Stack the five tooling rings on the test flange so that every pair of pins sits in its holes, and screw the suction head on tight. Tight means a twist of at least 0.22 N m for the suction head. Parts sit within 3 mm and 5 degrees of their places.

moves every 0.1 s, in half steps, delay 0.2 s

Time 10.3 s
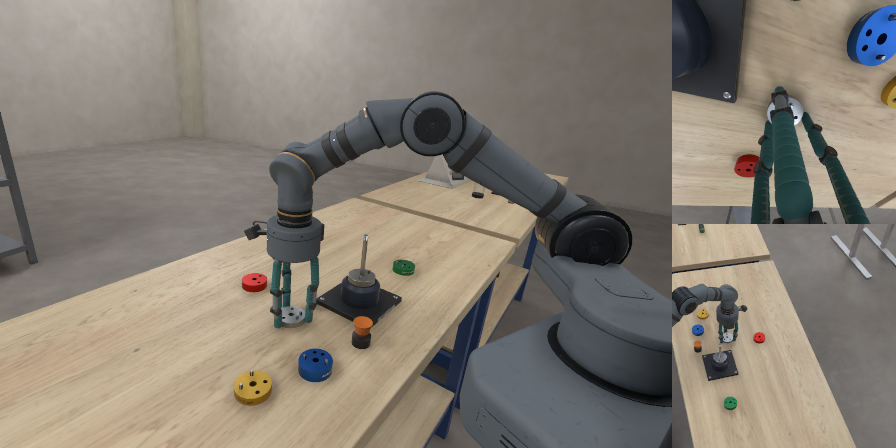C521 R485609405500600500537500407056e537510394

R502452500502486500500
R504434501502468500500
R509424505500440500500e520468500
R516422507500416498500
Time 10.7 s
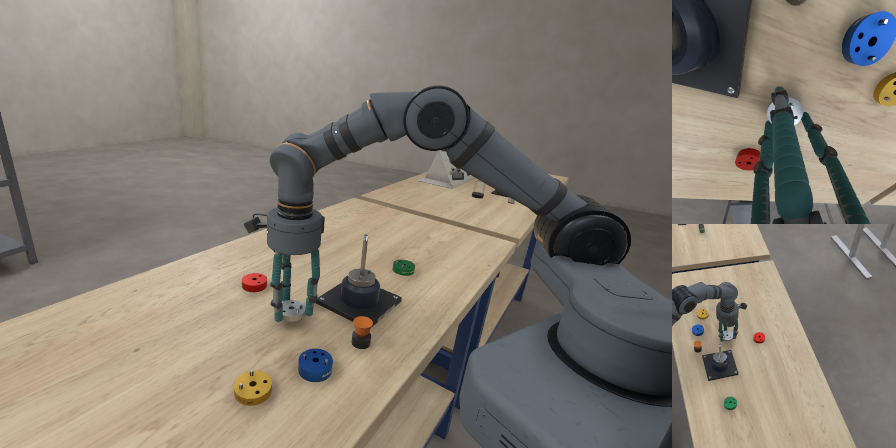C521 R485601405500600501545501410056e540505393

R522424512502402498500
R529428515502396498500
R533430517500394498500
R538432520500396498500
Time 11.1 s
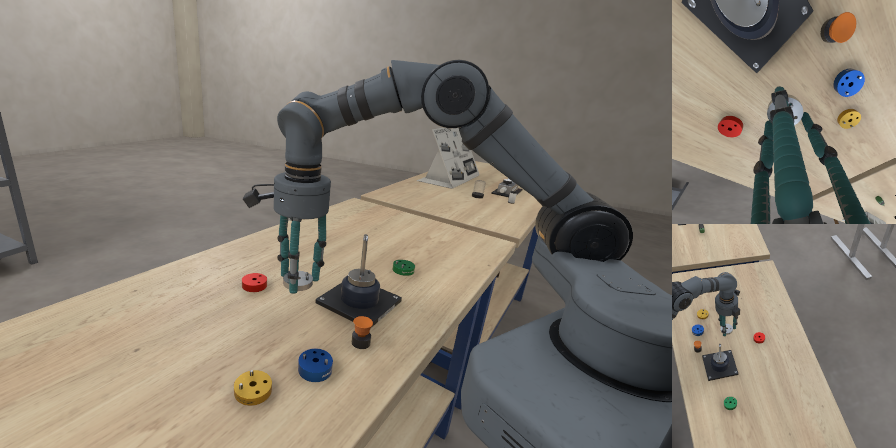C521 R489584407499600501590501455056e546496394

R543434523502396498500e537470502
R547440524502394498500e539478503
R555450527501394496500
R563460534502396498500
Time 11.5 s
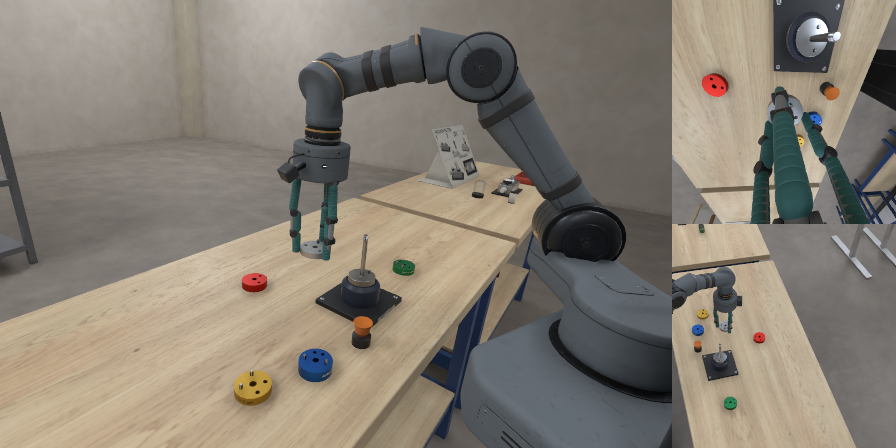C521 R497570412499600500594501533056e555489394

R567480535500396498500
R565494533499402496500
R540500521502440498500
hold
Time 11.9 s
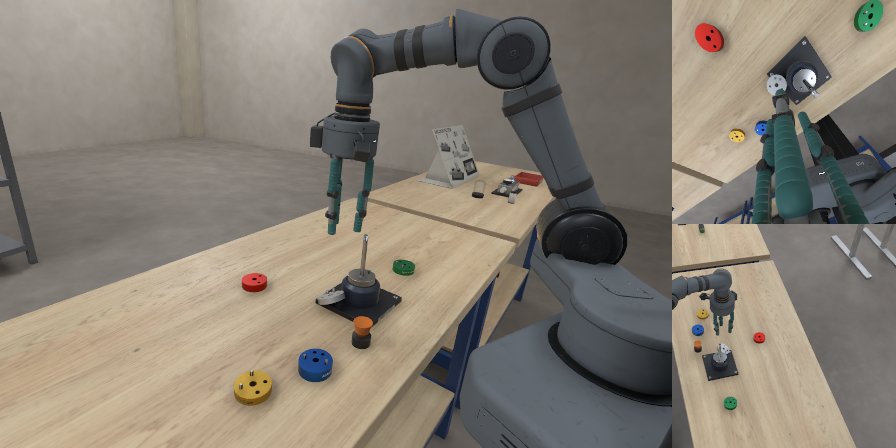C521 R511563419499600500543500590047e566484395

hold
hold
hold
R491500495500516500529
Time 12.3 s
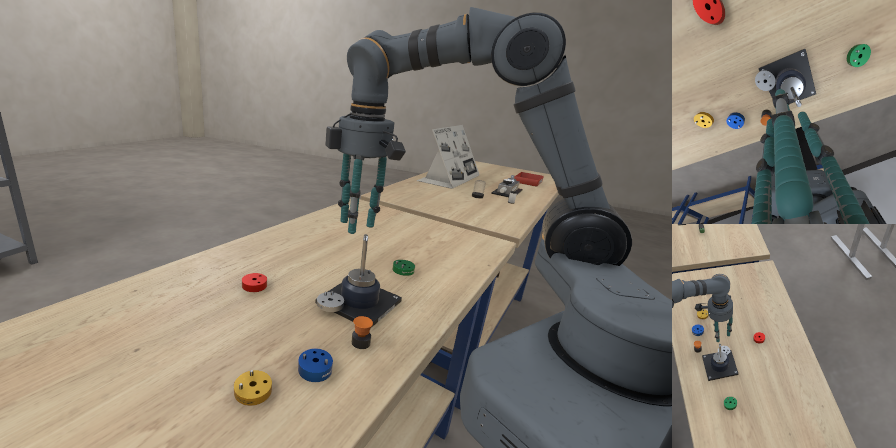C521 R514563421499600501527500596047e568483395

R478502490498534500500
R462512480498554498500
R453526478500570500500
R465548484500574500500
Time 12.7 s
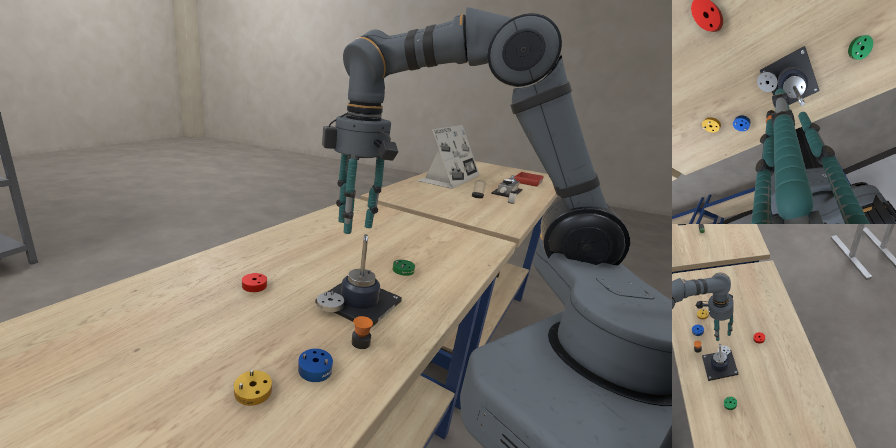C521 R511563419500600500543500590056e563484395

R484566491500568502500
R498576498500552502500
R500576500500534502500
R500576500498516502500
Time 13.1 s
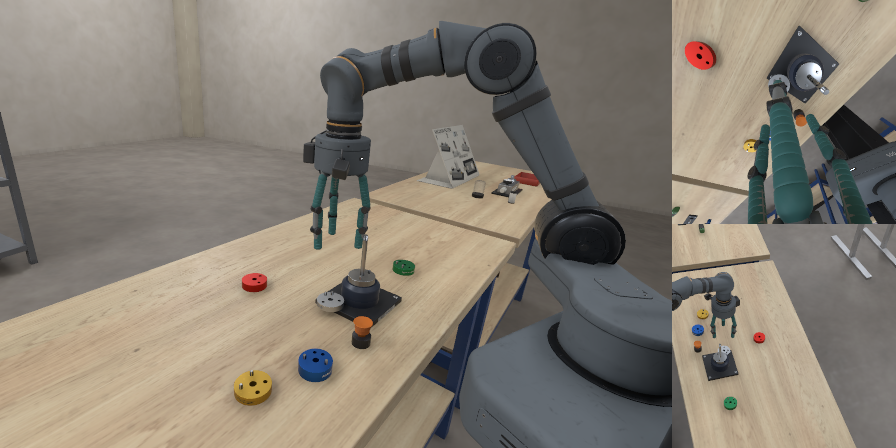C521 R505575416501600500583499556076e558489396

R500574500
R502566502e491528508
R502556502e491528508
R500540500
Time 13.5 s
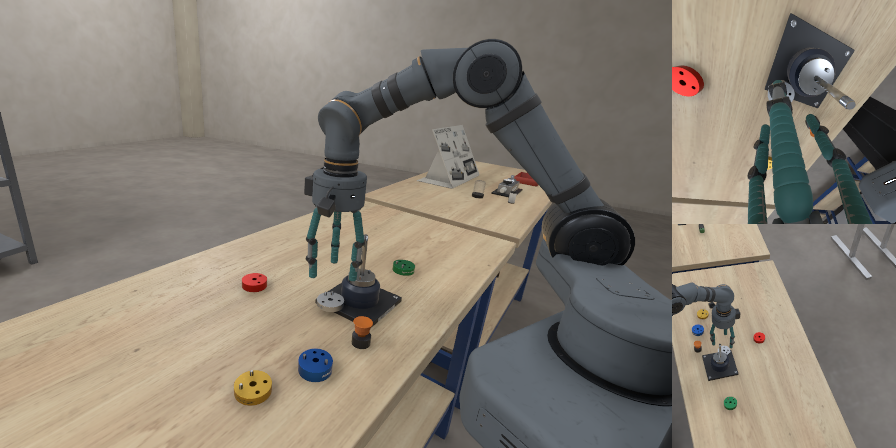C521 R505591416501600500588500547076e555494398

R500524500
R500512500
hold
hold
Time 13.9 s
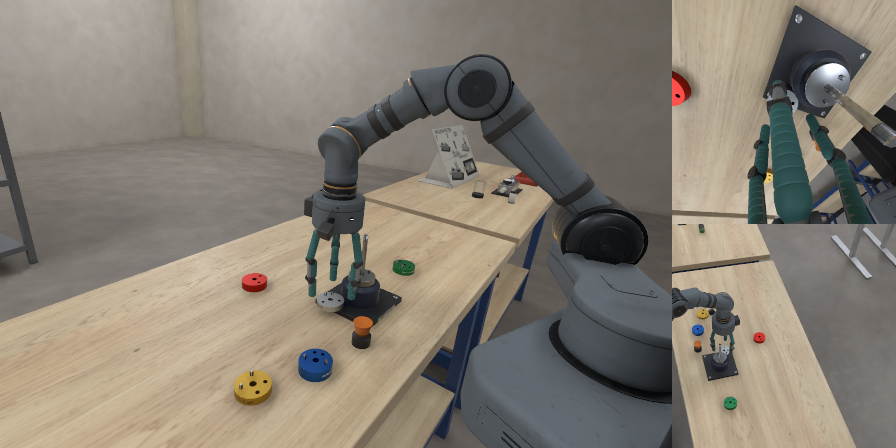C521 R505599416500600500588500547076e554497398

R498518500
R496538503
R498536502
R500522500502500500471
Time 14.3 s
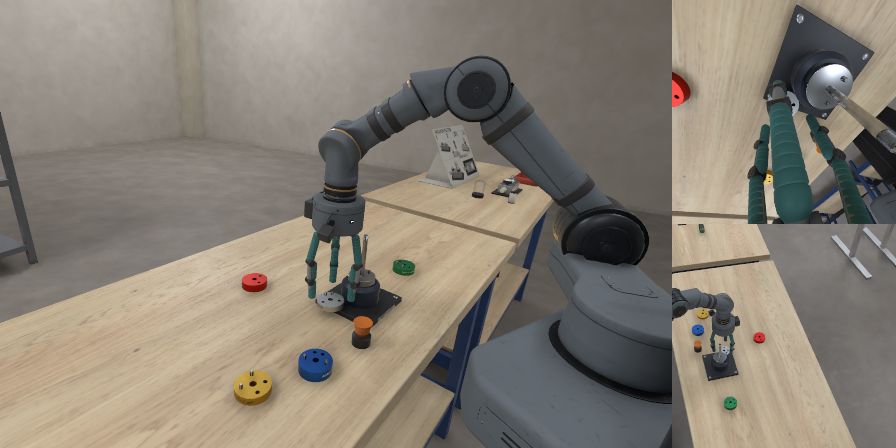C521 R504602416500600500588500547076e552499399

R500510500
hold
R500500500
hold
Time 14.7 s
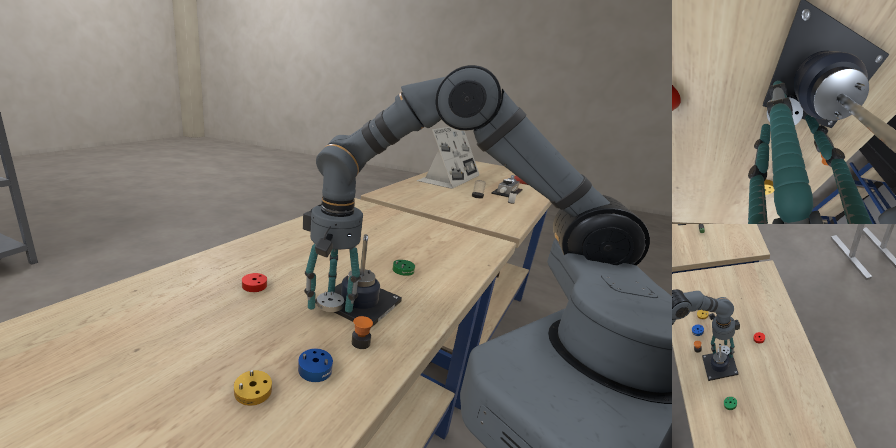C521 R504606416500600501588499547067e551501399

hold
hold
hold
hold
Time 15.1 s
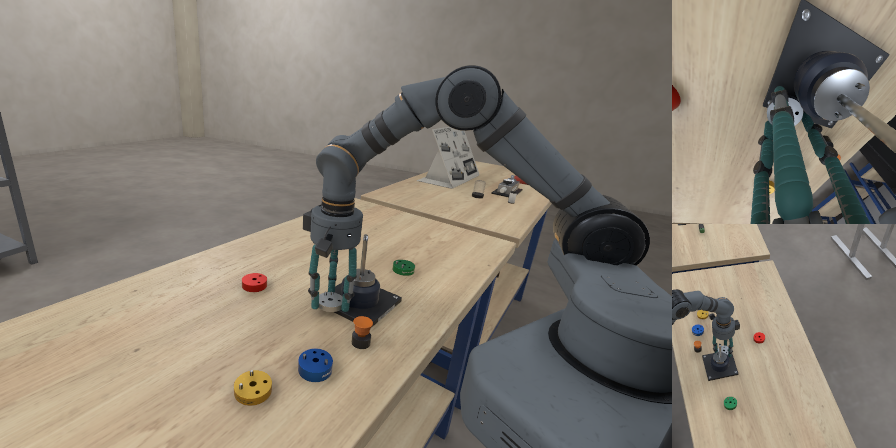C521 R504606416500600500588500547056e551500399

hold
R498486500
R496466499500498500500
R493438497500494500500
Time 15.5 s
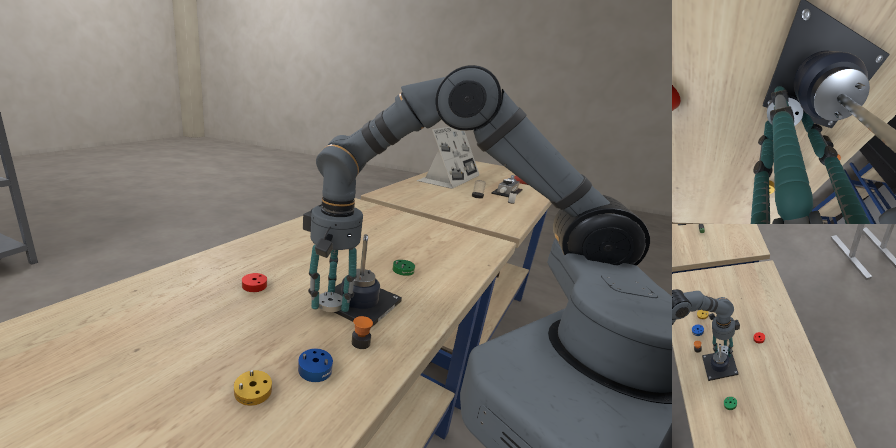C521 R504605416500600500588500547056e551500399

R493414495500486500500
R495400497500476500500
R498396498500466498500
R505396503500460498500
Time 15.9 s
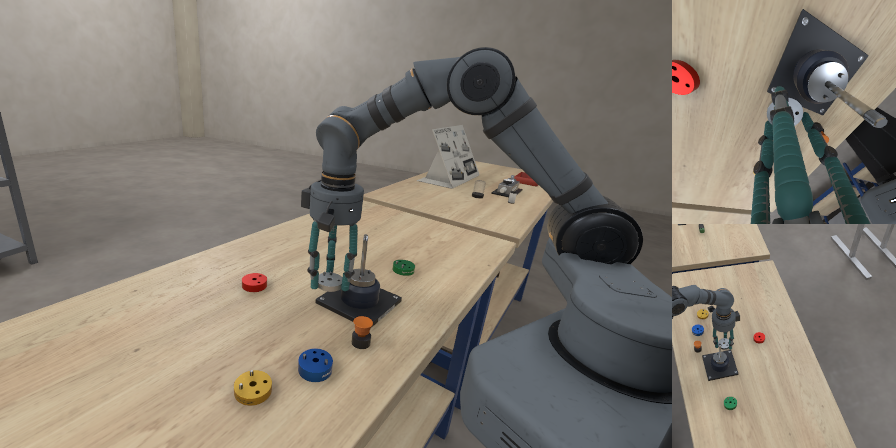C521 R503588416499600500583500556056e555492397

R514400508500458498500e523476494
R538416518500456498500
R562438528502456498500
R571472534500462498500
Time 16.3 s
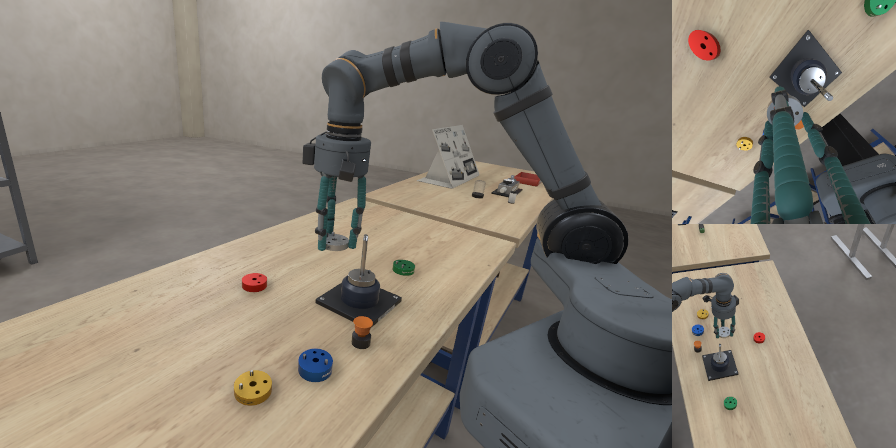C521 R507567417499600500561500579056e562486395

R569502533500468498500
R545520523500476498500
R520522511500484498500
R505520503
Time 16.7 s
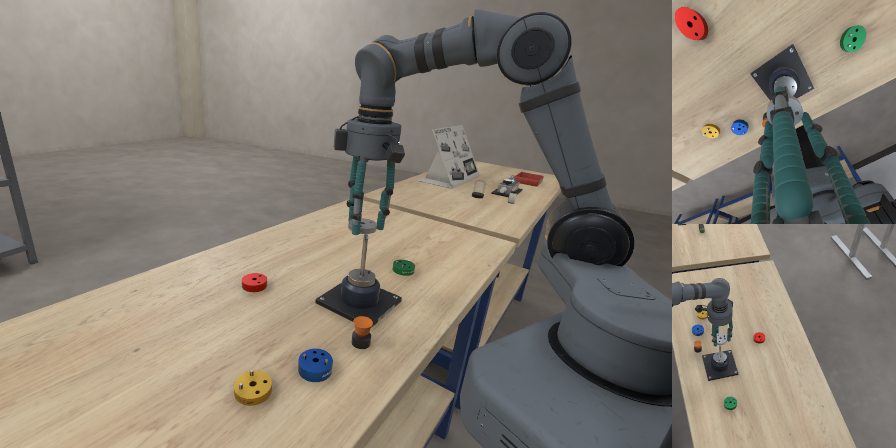C521 R520565424499600500540500592056e572483396

R500516500
R502510500
hold
hold
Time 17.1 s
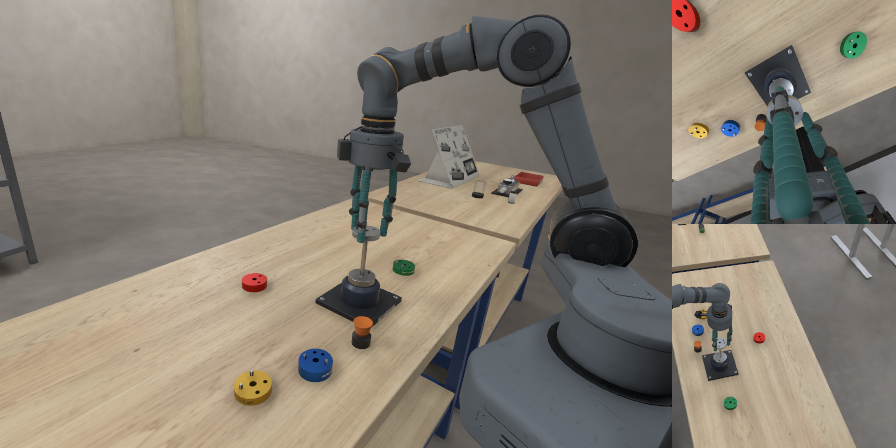C521 R521569424500600500537500593056e571483397

hold
R502504498505500503500
R504510497509500507500
R503512495
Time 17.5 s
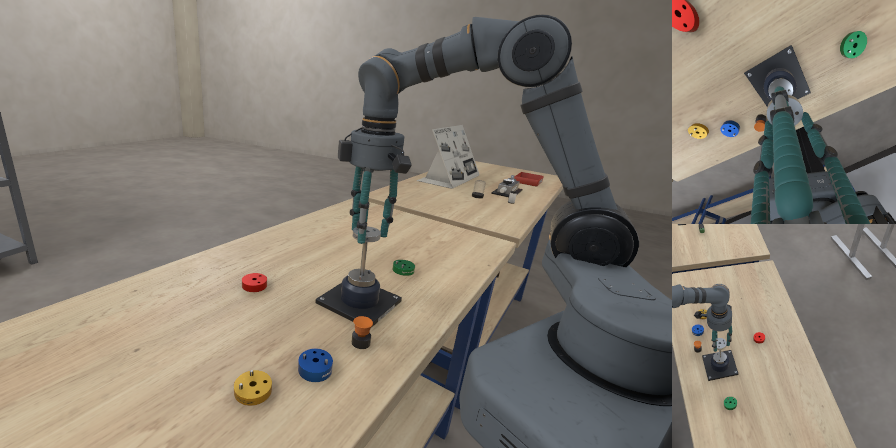C521 R521569424499600501537499593056e572483396

R503512495500500502500
hold
R504504497
hold
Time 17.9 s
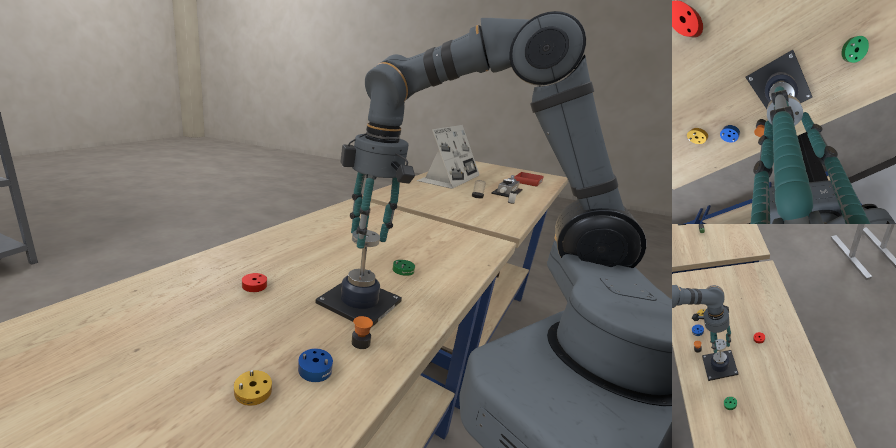C521 R521572424496600504537497593056e575483395

hold
R502512500495500495500
R500526500490500492500
R498540500
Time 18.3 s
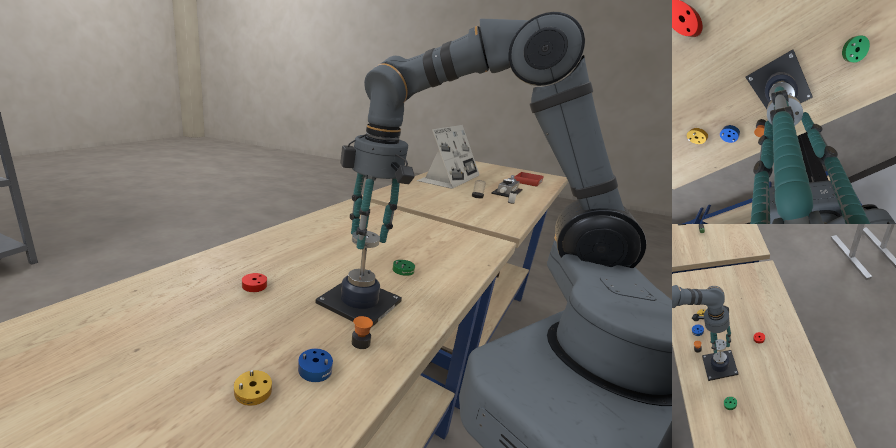C521 R521572424497600503537498593056e573483396

R498548500
R500550500
R500550500
R500540500
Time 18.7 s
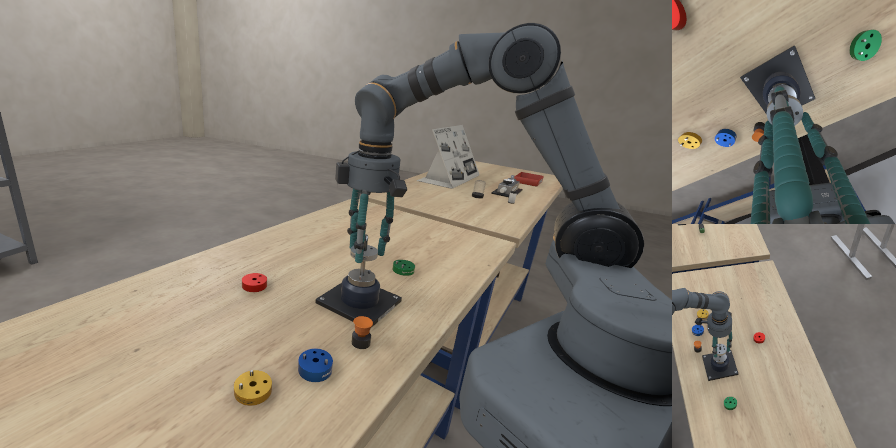C521 R520582424500600500537500593056e569487399

R500526500
R500516500
R500512500
R500510500
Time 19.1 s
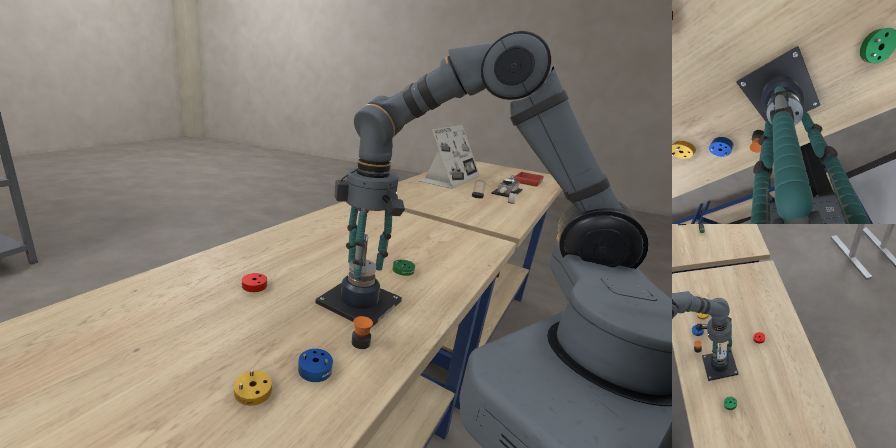C521 R520589424500600500537500593056e567489400

R500510500
R500510500
R500506500
R500504500
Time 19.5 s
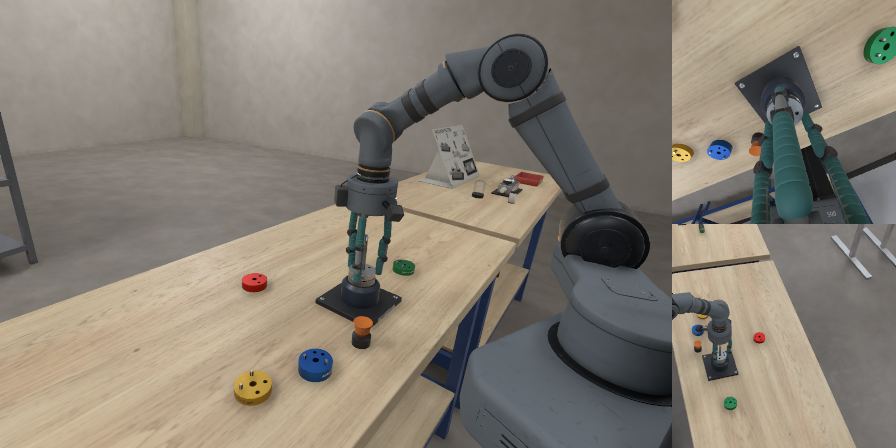C521 R520592424500600500537500593056e566489400

hold
hold
R500502500500500500520
R500500500
hold
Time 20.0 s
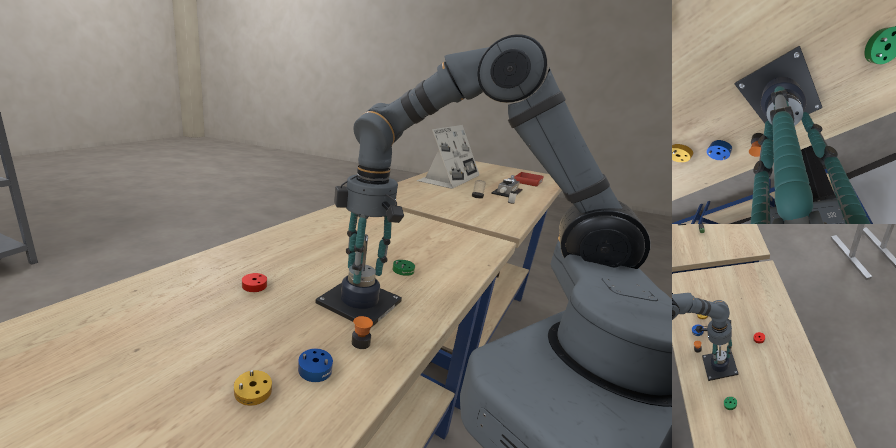C521 R520592424500600500537500593057e566489400

hold
hold
hold
hold
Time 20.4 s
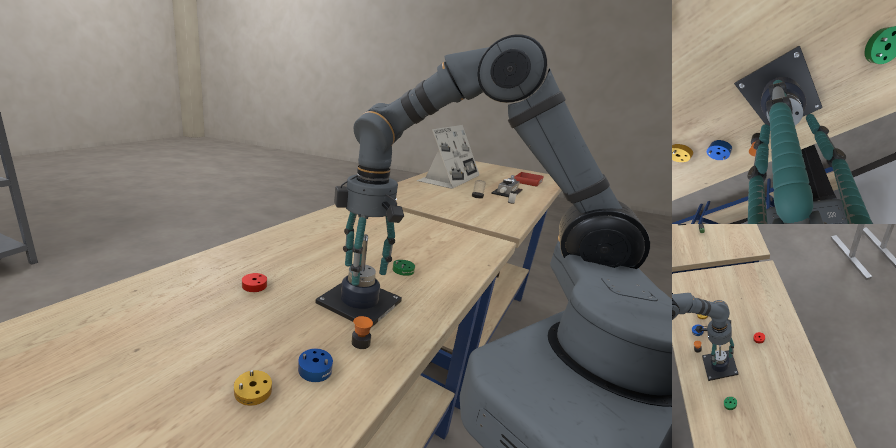C521 R520592424500600500537500593076e566489400

hold
R500482500
R500458500
R500426500500504500500
R499400496500510500500
R492390479500518500500
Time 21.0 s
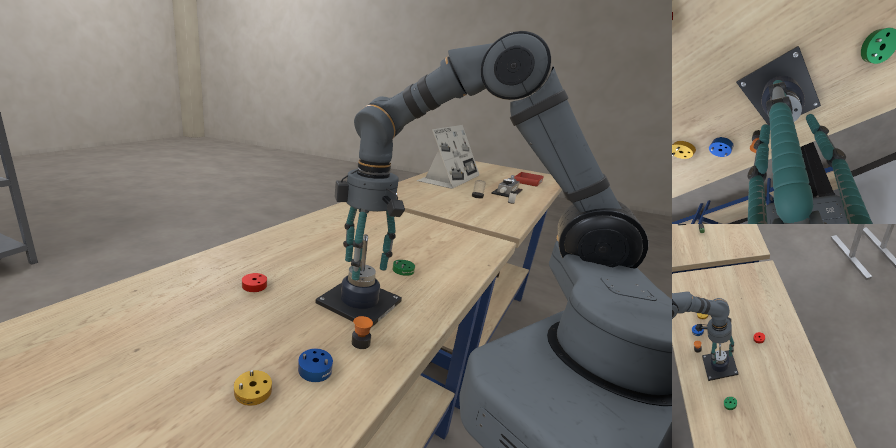C521 R520585424500600500537500593076e569486398

R482398454500524498500
R468436422500526498500
R457480396500528498500
R456520386500528498500e473504464
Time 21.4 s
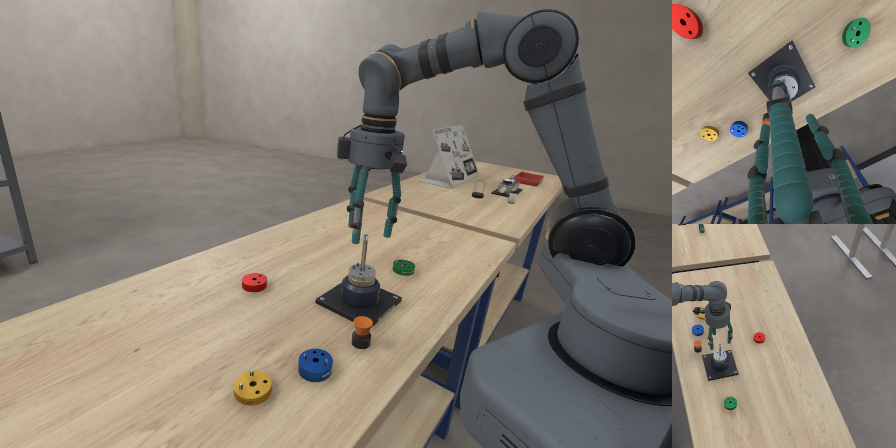C521 R518563418499600501550500587076e572481392

R456544390498528498500e466512469
R460566399498528500500e461518472
R461580407498528500500
R464586411496530503500
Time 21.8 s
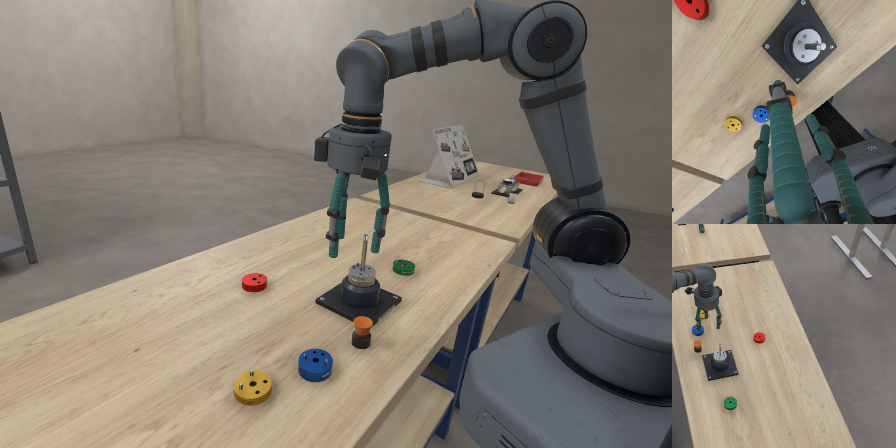C521 R509568394500600501567499574076e564483384

R467588416496528503500
R474588433498524502500
R479582451498522502500
R487562470498516502500
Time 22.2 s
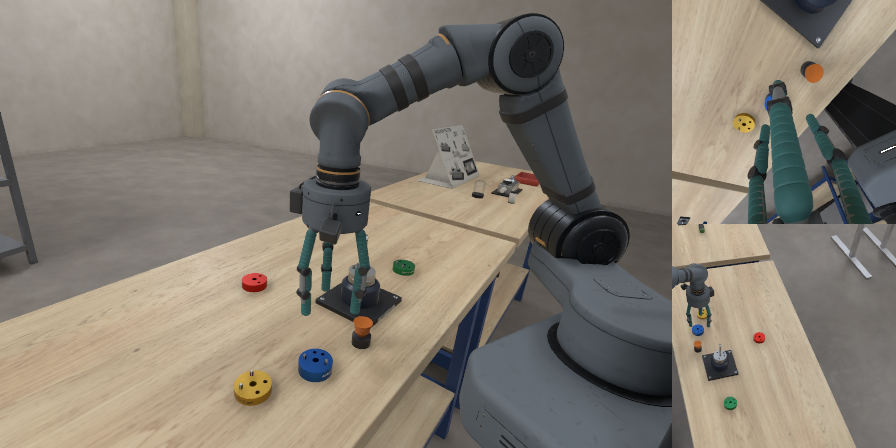C521 R502587375501600501581499558076e553489378

R493538485498510502500
R499518496
hold
hold
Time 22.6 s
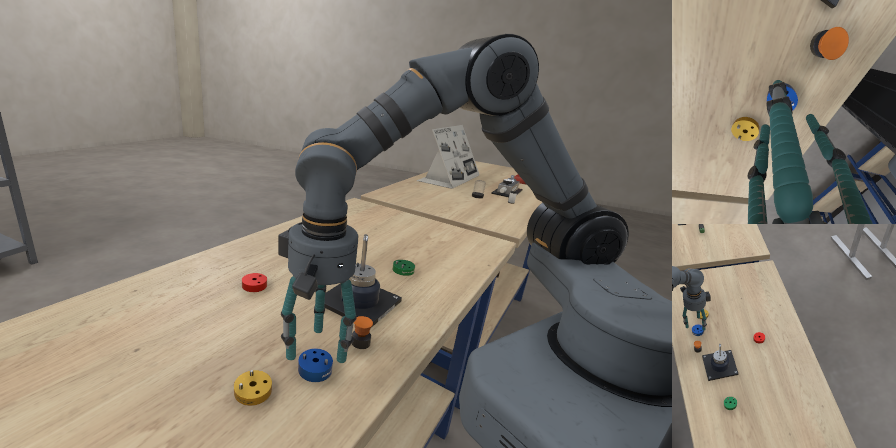C521 R499599370500600501587499549076e548493375

hold
R499524506
R500548512
R502546510
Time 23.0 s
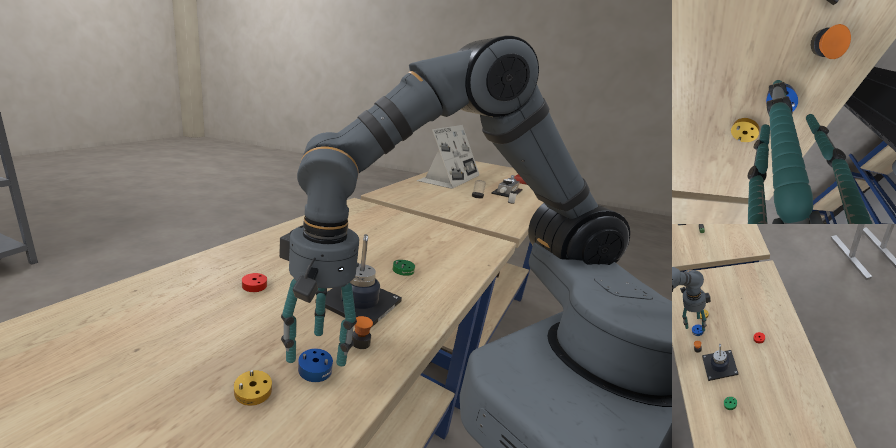C521 R499599370500600500587500549076e548494376

R500530502500500500471
hold
hold
R500500502
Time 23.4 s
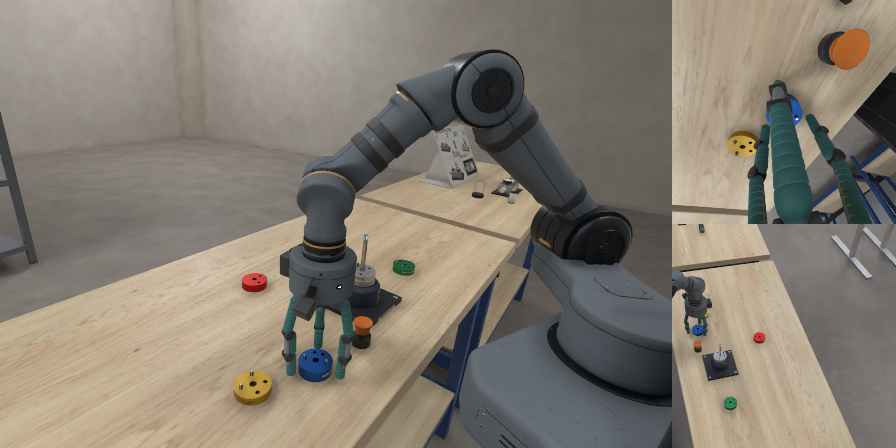C521 R499608371500600500587499549075e545497376

Re508506501
hold
hold
hold
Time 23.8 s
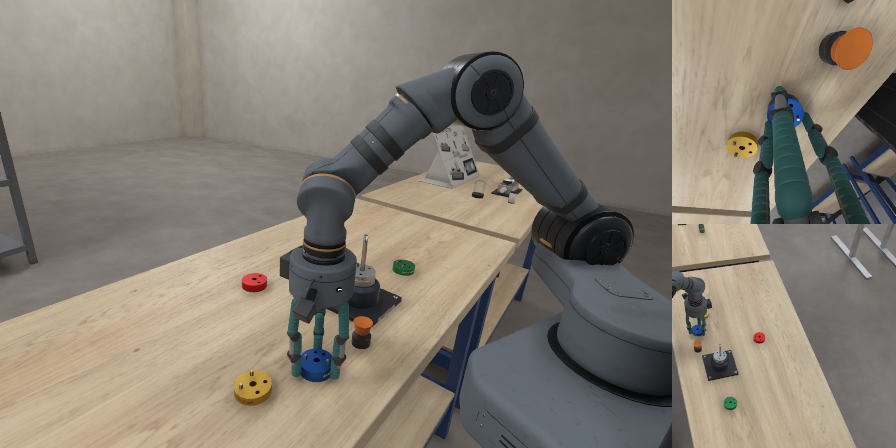C521 R499608371500600500587500549056e546498376

hold
hold
R498484500
R500462500
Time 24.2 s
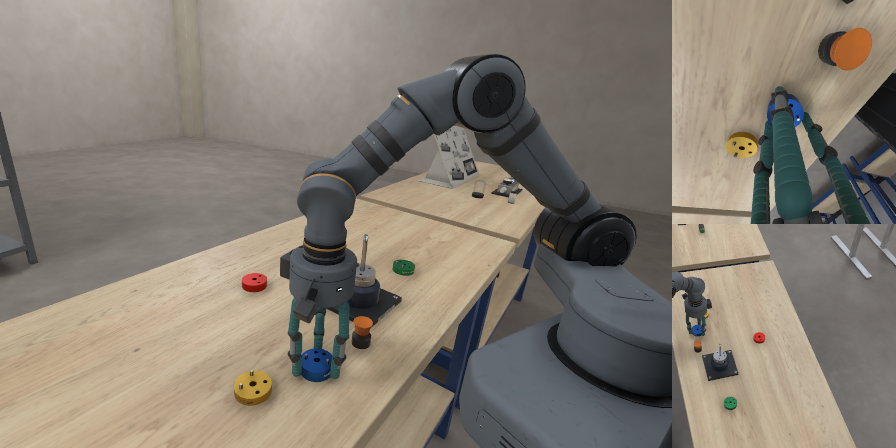C521 R499608371500600500587500549056e546498376

R503428508500492500500
R509402519500482500500
R518396544500466500500
R527404564500452498500
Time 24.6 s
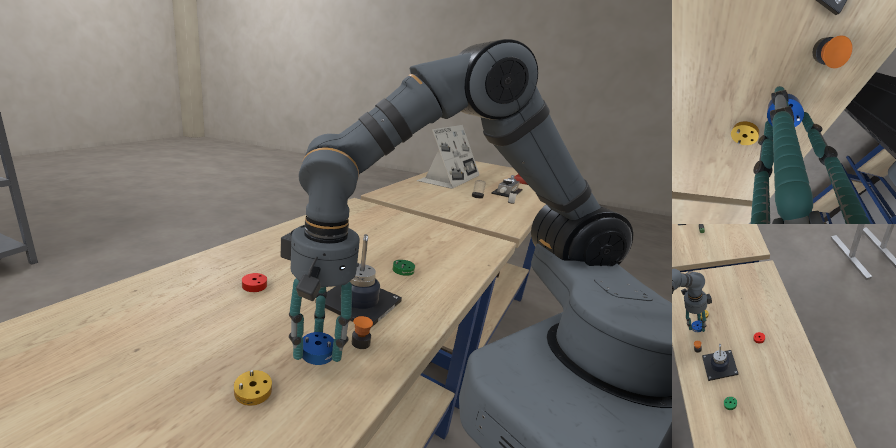C521 R500594373499600500584500555056e552491377

R532412580502446498500
R536418587502442498500
R538422591502440498500
R539428595502440498500
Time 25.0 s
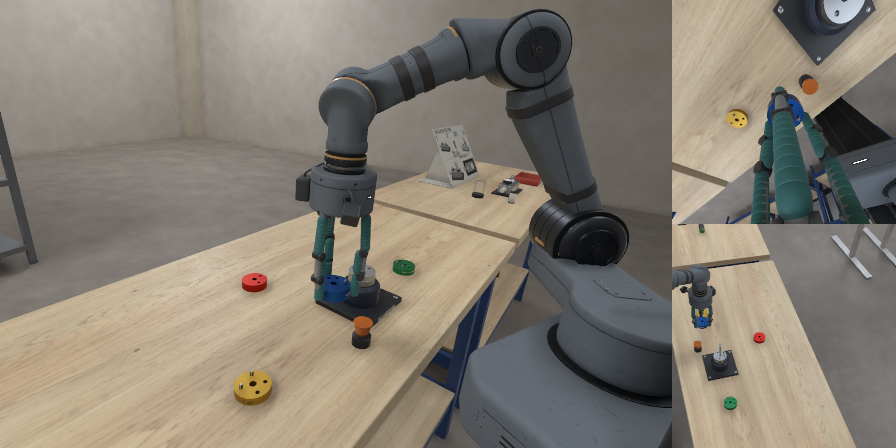C521 R506574389499600499556501583056e563483384

R542446602504442497500
R543466606504442497500
R542488600502446498500
R536506587502454500500
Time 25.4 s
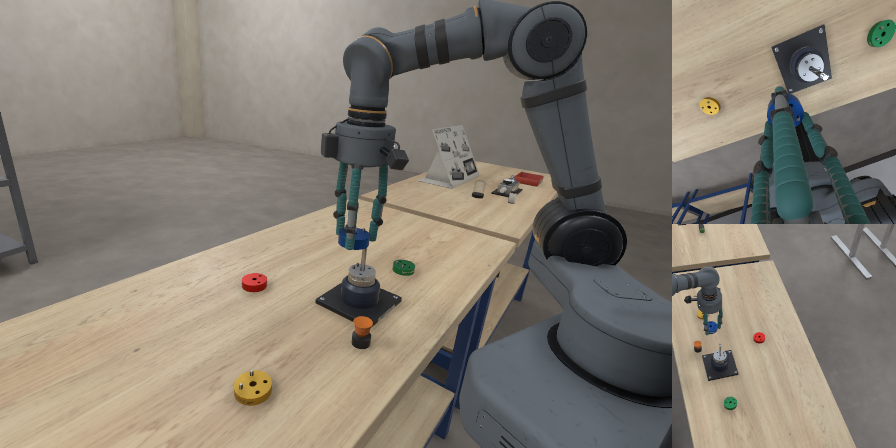C521 R515562410500600500515500599056e570481391

R522520559502468500500
R511522529502482500500
R503520508502492500500
R500516502
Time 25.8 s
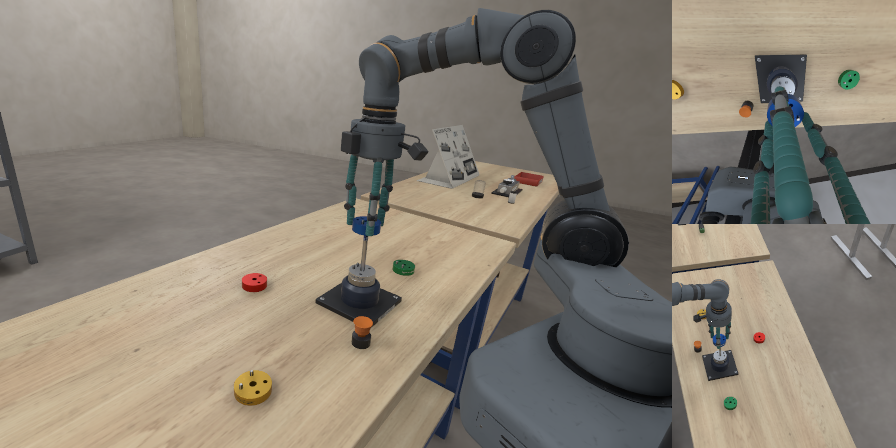C521 R520565424500600499489501599056e572482396

hold
R500502500
hold
hold
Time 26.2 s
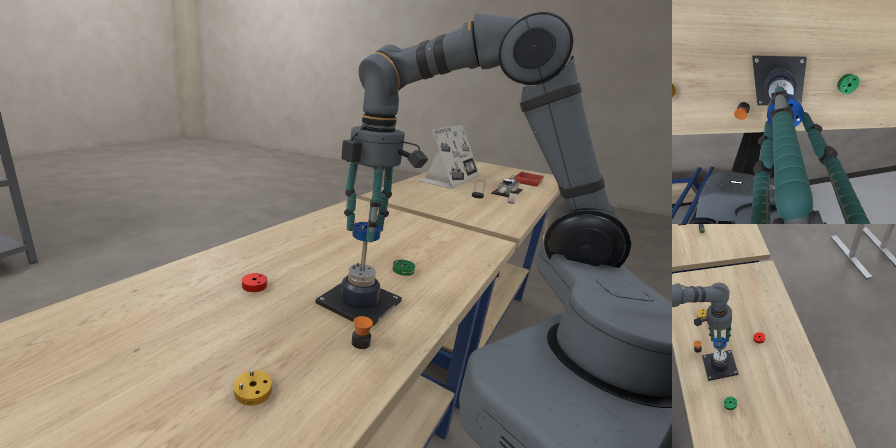C521 R520567424500600500488500599056e571483396

R504504497505500503500
R505510495507502507500
R503512495505502505500
R504512497
R504512497
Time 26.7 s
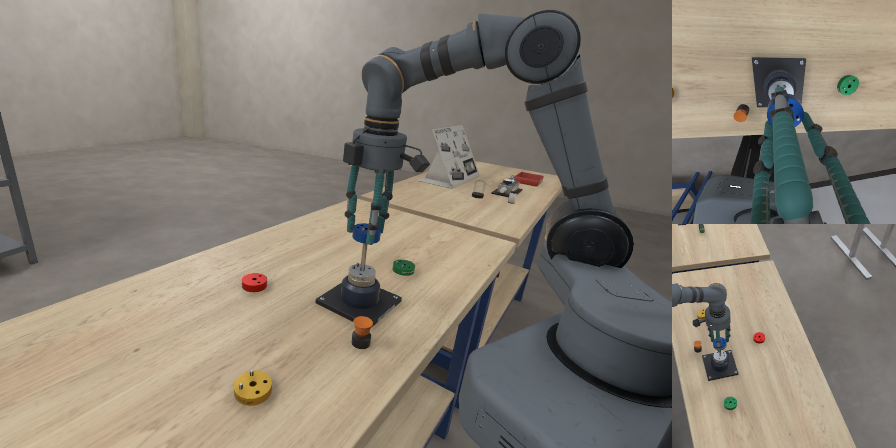C521 R521569424496600504489495599056e575482394

hold
hold
hold
R502514498495500495500
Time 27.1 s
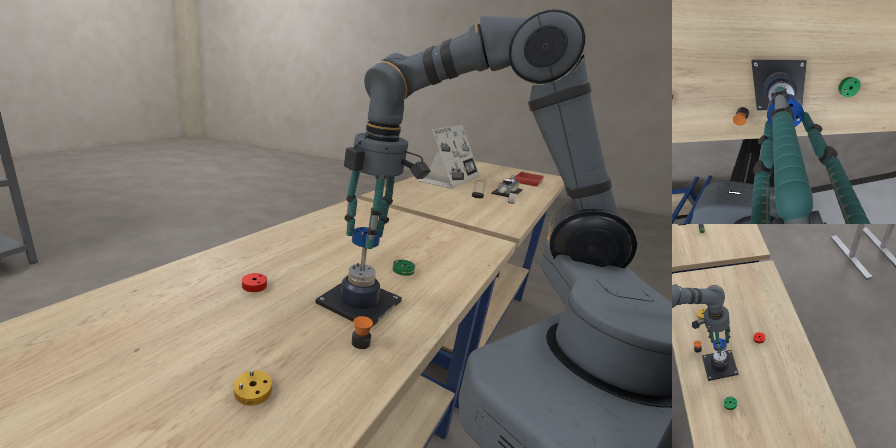C521 R520571424496600504489495599056e574482394

R500530500493500493500
R498548500493500493500
R500556500
R500548500
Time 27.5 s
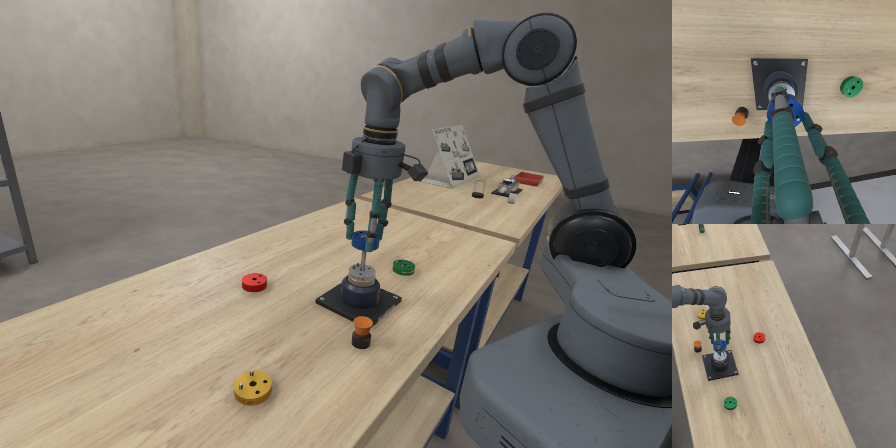C521 R520575424500600501489499599056e570484397

R500532500
R500520500
R500514500
R500510500
